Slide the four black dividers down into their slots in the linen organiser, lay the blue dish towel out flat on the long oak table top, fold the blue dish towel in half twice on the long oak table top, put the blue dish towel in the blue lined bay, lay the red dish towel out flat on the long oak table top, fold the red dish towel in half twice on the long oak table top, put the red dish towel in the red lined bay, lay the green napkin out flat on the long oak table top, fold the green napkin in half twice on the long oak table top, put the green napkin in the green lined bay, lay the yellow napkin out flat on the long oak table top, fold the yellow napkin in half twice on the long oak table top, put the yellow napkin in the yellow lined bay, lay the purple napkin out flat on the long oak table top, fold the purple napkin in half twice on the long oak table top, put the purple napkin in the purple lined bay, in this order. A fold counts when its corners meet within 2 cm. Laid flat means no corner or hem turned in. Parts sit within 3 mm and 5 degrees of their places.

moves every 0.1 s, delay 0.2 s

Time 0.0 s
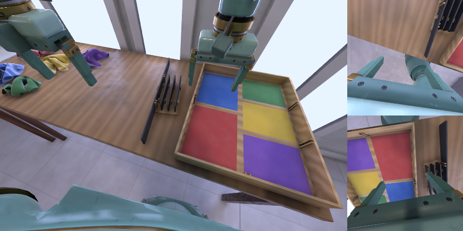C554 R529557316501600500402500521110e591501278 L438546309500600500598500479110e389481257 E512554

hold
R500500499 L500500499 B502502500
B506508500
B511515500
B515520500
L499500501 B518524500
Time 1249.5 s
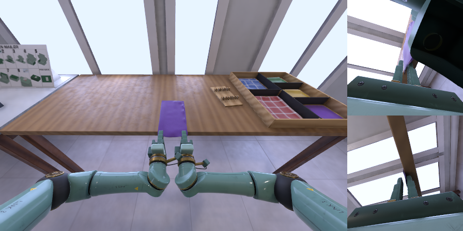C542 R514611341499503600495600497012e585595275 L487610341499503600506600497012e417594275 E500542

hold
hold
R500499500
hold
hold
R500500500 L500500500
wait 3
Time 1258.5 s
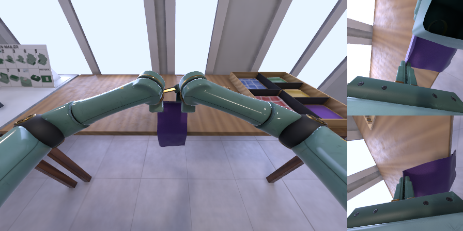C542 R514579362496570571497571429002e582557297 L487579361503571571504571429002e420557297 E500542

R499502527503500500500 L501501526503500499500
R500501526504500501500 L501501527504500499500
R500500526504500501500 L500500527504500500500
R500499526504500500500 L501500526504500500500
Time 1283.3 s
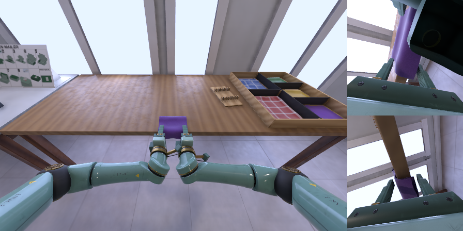C542 R515616347499522598495597478060e585592277 L488616347501522597505597478060e418590279 E500542

R501499501 L500498502
R501499501 L500498502
R500499501 L500498502
R499498502e500496504 L500498503
R500498503 L500498504
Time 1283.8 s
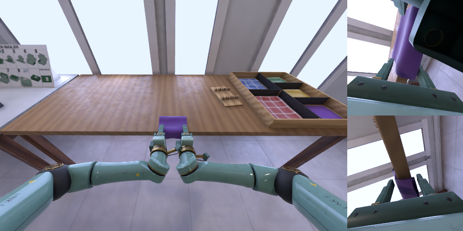C542 R515616348499522598495597478060e585592278 L488615348501522597505597478060e418590279 E500542

R500498502 L500498503
R500498501499500500500 L500498501499500500500
R499497499498499500500 L500498499498500500500
R500497498497499500500 L499498498497500500500
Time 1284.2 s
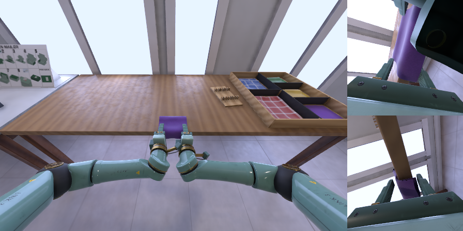C542 R515615349499522598495597478060e585590279 L488615349501522597505597478060e418589280 E500542

R500498498496500500500 L499499497495500500500
R500499497495500500500 L500499496495501500500
R500499497494500500500 L501499496495501500500
R500498497495500500500 L501499496495500500500
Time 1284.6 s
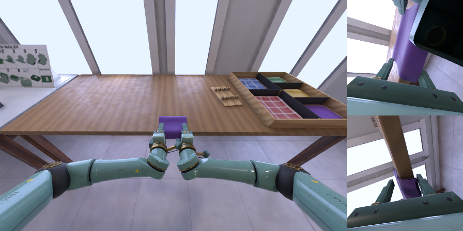C542 R515615349498526596495596474060e586590279 L488614349501527596505596473060e417588280 E500542

R500498497496500500500 L500498496496500500500
R500498497497500500500 L500498496497500500500e498496502
R500498497497500500500 L500498497497500500500
R500498497497500500500 L500497497497500500500
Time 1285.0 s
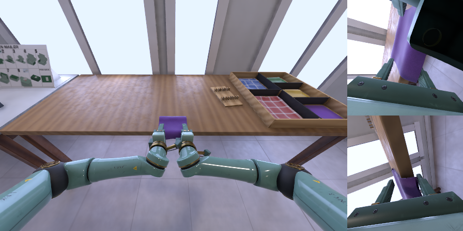C542 R515614347498534594495594466060e586589279 L488614347502534594505594466060e416588280 E500542

R500498497496500500500 L500497497496500500500
R500498497496499500500 L500497497496500500500
R500498498497499500500 L500498497497500500500
R500499499498500500500 L500499498498500500500
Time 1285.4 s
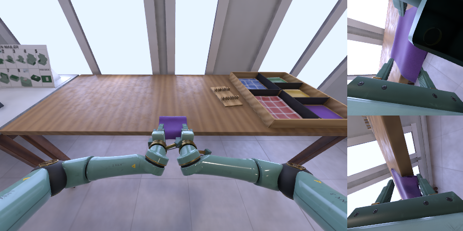C542 R515614346498539592495592461060e586589279 L488613346502539592505592461060e416587281 E500542

R500499499 L499499499
hold
hold
hold
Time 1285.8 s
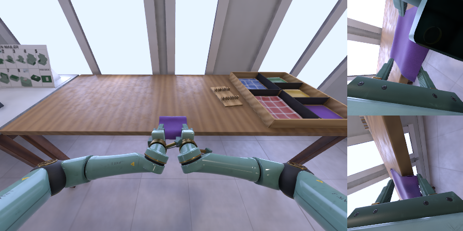C542 R515613346497542591495591458060e587589279 L488613345502542591505591458060e416587281 E500542

R500499500501500500500
R500498499502500500500 L500498499502500500500
R500498498504500500500 L501497499504500500500
R500497497505500500500 L501497498506500500500
R500496497506501500500 L500496497506500500500
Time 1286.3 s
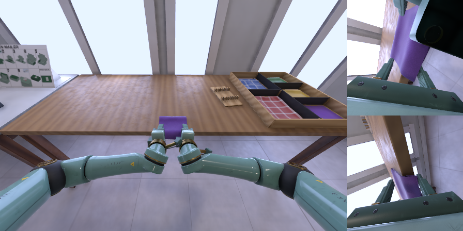C542 R515613346497540591495591460060e587589279 L488613345502541591505591459060e416587281 E500542

R500496497507501500500 L499495497506500500500
R500496497507500500500 L499496497507499500500
R501496497507500500500 L500497497507499500500
R500497497507500500500e500501500 L501497497507500500500
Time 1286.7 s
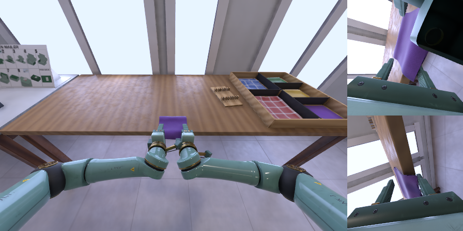C542 R515612345498532595495595468060e587590278 L488611344502533594505594467060e416588280 E500542

R500497497507501500500 L500497497507500500500
R500497498506501500500 L500497498506500500500
R500498497506500500500 L500498497506500500500
R500498497505500500500 L500499498505499500500
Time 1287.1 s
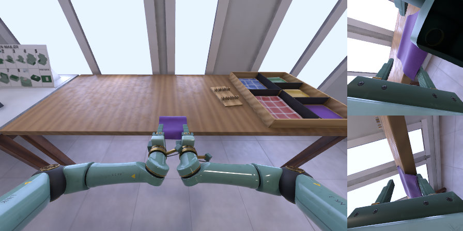C542 R515610343499522598495597478060e587591277 L488610343501523597505597477060e416590278 E500542

R500499498503500500500 L500499499503499500500
hold
hold
hold
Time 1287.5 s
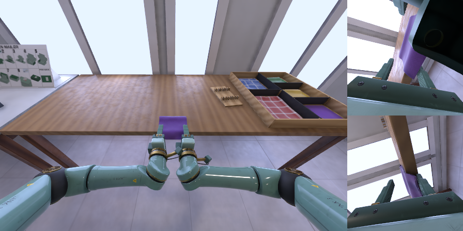C542 R515610343499515599495599485060e587592277 L488609343500516599505599484060e416591277 E500542

hold
R500500500501500500478 L500499499501500500478
L500499499502500500500
R500500499502500500500 L500500498503500500500
R500499498504500500500 L500501497504500500500
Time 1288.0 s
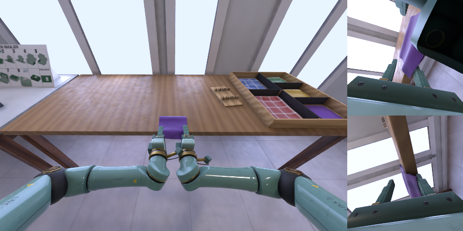C542 R515610343499514599495599486043e587592276 L488609342500515599505599485038e417591277 E500542

R500499498505500500500 L500501497504500500500
R500499498504501500500 L500500498504500500500
R500500498503501500500 L501500499503500500500e502499501
R500500498502500500500 L501499499502500500500e501498502
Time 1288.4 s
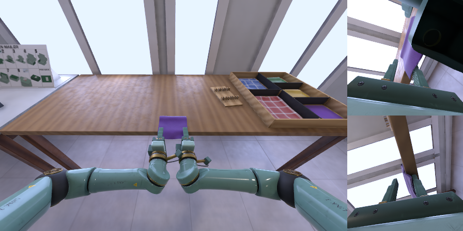C542 R515610342499509600495599491038e586593276 L488610342500510600505599490038e417592276 E500542

R500500499 L500499499
hold
hold
hold
R500499499501500500477 L500500499501500500477
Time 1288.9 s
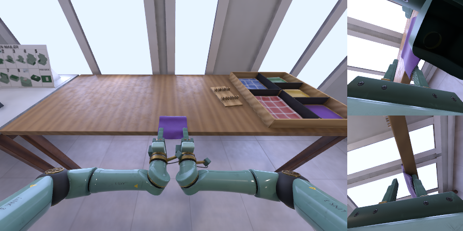C542 R515610342499507600495600493038e586594275 L488610341500507600505600493038e417592277 E500542

R500499499502500500500 L500500499502500500500
R500500499503500500500 L500500499502500500500
L500499499502500500500
R500499499501500500500
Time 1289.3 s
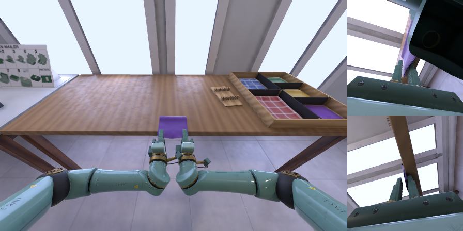C542 R515610342499505600495600495015e586594275 L488610341500505600505600495015e417592277 E500542

R500499499 L500499499501500500500
hold
hold
R500499499500500500496 L500500500500500500496
